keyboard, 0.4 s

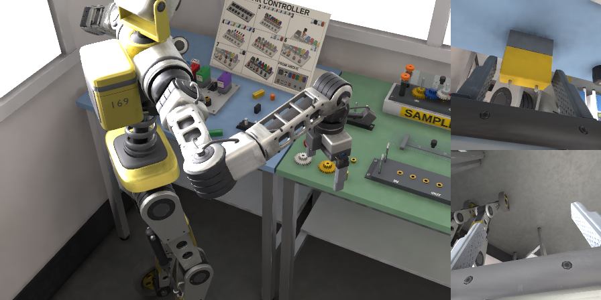R 184 880 918, 0 100 0, 38 0 -92, 110. L -244 1182 1560, -24 82 -52, 91 1 -42, 71. Base. Camera 1232, -3 67 75, 100 4 0

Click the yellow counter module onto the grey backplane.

L> d1 r2 x26
